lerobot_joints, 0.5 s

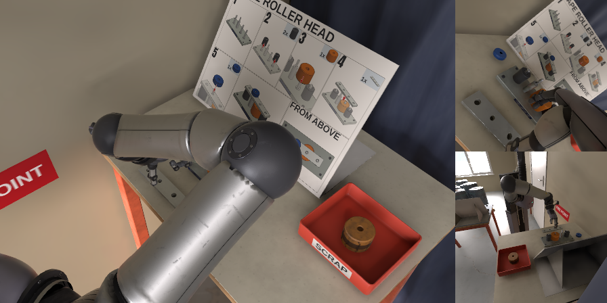R joints 131 35 52 127 -103 -79 120, 444 -90 66, 0 0 -100, 84 -54 0, 69, tips 12 -2 104, 20 80 105, 5 80 105, -8 34 55. Torso joints 664. Base. Camera -60 -356 747, 64 19 -75, 28 -96 0
{"j1.pos": 131.4, "j2.pos": 34.6, "j3.pos": 52.5, "j4.pos": 127.1, "j5.pos": -103.5, "j6.pos": -78.7, "j7.pos": 120.4, "grip.pos": 86, "thumb_x.pos": 12.3, "thumb_y.pos": -1.8, "thumb_z.pos": 104.5, "index_x.pos": 19.9, "index_y.pos": 79.8, "index_z.pos": 105.5, "middle_x.pos": 4.9, "middle_y.pos": 79.7, "middle_z.pos": 105.2, "ring_x.pos": -8.3, "ring_y.pos": 33.5, "ring_z.pos": 55.2, "t1.pos": 664.4, "forward.pos": 0.0, "left.pos": 0.0, "turn_left.pos": 0.0}

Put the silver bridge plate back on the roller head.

{"j1.pos": 127.6, "j2.pos": 31.3, "j3.pos": 51.1, "j4.pos": 127.9, "j5.pos": -106.9, "j6.pos": -77.5, "j7.pos": 125.9, "grip.pos": 86, "thumb_x.pos": 12.4, "thumb_y.pos": -1.8, "thumb_z.pos": 104.5, "index_x.pos": 19.9, "index_y.pos": 79.7, "index_z.pos": 105.5, "middle_x.pos": 4.8, "middle_y.pos": 80.7, "middle_z.pos": 105.2, "ring_x.pos": -8.6, "ring_y.pos": 33.7, "ring_z.pos": 55.1, "t1.pos": 664.1, "forward.pos": -0.2, "left.pos": -0.1, "turn_left.pos": 0.0}
